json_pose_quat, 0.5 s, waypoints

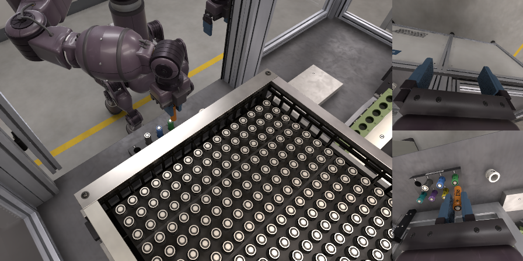R 744 -268 138, 0 1 -100, 0 100 1, 17. L 516 120 109, 0 0 -100, 0 100 0, 94. Camera 1160 -542 744, -43 37 -82, 64 77 2
{"right": {"position": [0.744, -0.268, 0.138], "rotation": [0.002, 0.000, -1.000, -0.006], "gripper": 0.017}, "left": {"position": [0.516, 0.120, 0.109], "rotation": [0.001, 0.000, -1.000, 0.000], "gripper": 0.094}}

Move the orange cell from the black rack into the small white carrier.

{"right": {"position": [0.751, -0.156, 0.126], "rotation": [0.003, 0.000, -1.000, -0.007], "gripper": 0.000}}
